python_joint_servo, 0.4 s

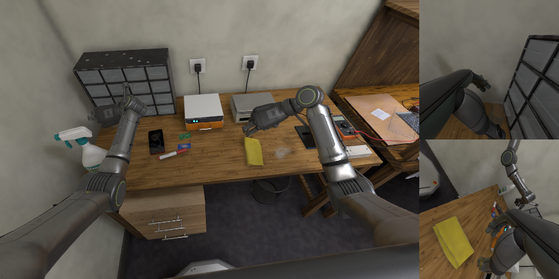R joints 26 27 96 67 -93 -86, 649 -275 129, 41 8 -91, -18 98 0, 61, tips 18 16 148, 28 95 149, 8 95 149, -12 48 79, -25 47 70. L joints 42 5 61 -49 -82 127, 842 377 122, 67 26 -70, 26 -96 -10, 102, tips 18 4 149, 28 -116 149, 8 -116 149, -12 -48 79, -26 -47 71. Torso joints 799. Camera 134 -10 723, 63 -8 -77, -12 -99 0
right.servo_j([0.462, 0.473, 1.673, 1.169, -1.629, -1.498])
right.gripper.move(0.061)
right.move_thumb(0.018, 0.016, 0.148)
right.move_index(0.028, 0.095, 0.149)
right.move_middle(0.008, 0.095, 0.149)
right.move_ring(-0.012, 0.048, 0.079)
right.move_little(-0.025, 0.047, 0.070)
left.servo_j([0.733, 0.083, 1.068, -0.864, -1.438, 2.220])
left.gripper.move(0.102)
left.move_thumb(0.018, 0.004, 0.149)
left.move_index(0.028, -0.116, 0.149)
left.move_middle(0.008, -0.116, 0.149)
left.move_ring(-0.012, -0.048, 0.079)
left.move_little(-0.026, -0.047, 0.071)
torso.move(0.799)

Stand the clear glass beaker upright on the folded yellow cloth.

right.servo_j([0.470, 0.480, 1.683, 1.177, -1.636, -1.482])
right.gripper.move(0.060)
right.move_thumb(0.018, 0.017, 0.148)
right.move_little(-0.025, 0.047, 0.071)
left.servo_j([0.736, 0.085, 1.086, -0.860, -1.452, 2.204])
left.gripper.move(0.103)
left.move_thumb(0.018, 0.005, 0.149)
left.move_index(0.029, -0.116, 0.149)
left.move_middle(0.008, -0.115, 0.149)
torso.move(0.766)
